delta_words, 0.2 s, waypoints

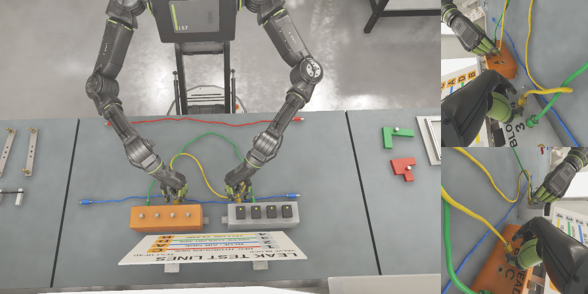R -164 1069 261, -6 76 -64, 100 9 2, 17, tips 15 24 124, 15 70 125, 6 43 71, -10 40 62, -22 40 56. L 57 1068 266, 12 72 -68, 99 -9 8, 18, tips 16 -24 124, 15 -70 125, 6 -43 71, -10 -41 63, -22 -40 57. Base. Camera 1140, -1 92 39, 100 1 0

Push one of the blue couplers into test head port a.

R left 14 up 24 away 12 cw 5 open 1t500500500i500500500m500500502r500500504l501500501 L right 7 up 24 away 13 ccw 5 close 1t500500500i500501500m500500501r500500502l500500501 B500500500
